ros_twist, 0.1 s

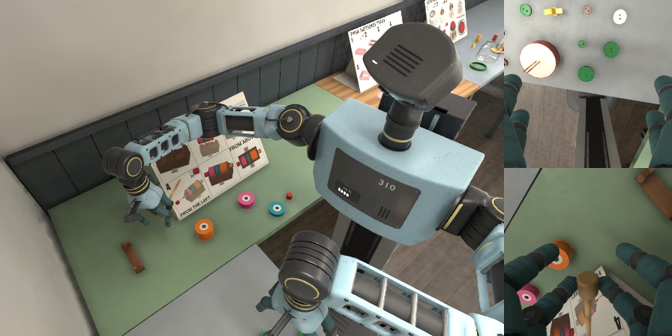R 435 -425 184, -12 9 -99, 53 -83 -14, 48, tips 19 -33 131, 19 32 131, -19 16 134, -19 -17 134. L 449 44 311, 0 0 -100, 0 -100 0, 112, tips 19 66 131, 19 -66 131, -19 -66 131, -19 66 131. Base. Camera 645 124 922, -51 -47 -72, -67 74 -1

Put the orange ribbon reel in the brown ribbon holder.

right_twist: {linear: {x: -0.080, y: 0.082, z: 0.055}, angular: {x: 0.06, y: -0.07, z: 1.42}}
right_gripper: {position: 0.049}
right_thumb: {thumb_x: 0.000, thumb_y: 0.000, thumb_z: 0.000}
right_index: {index_x: 0.000, index_y: 0.000, index_z: 0.000}
right_middle: {middle_x: 0.000, middle_y: 0.000, middle_z: 0.000}
right_ring: {ring_x: 0.000, ring_y: 0.000, ring_z: 0.000}
left_twist: {linear: {x: 0.000, y: 0.000, z: 0.000}, angular: {x: 0.00, y: 0.00, z: 0.00}}
left_gripper: {position: 0.112}
left_thumb: {thumb_x: 0.000, thumb_y: 0.000, thumb_z: 0.000}
left_index: {index_x: 0.000, index_y: 0.000, index_z: 0.000}
left_middle: {middle_x: 0.000, middle_y: 0.000, middle_z: 0.000}
left_ring: {ring_x: 0.000, ring_y: 0.000, ring_z: 0.000}
cmd_vel: {linear: {x: 0.000, y: 0.000}, angular: {z: 0.00}}
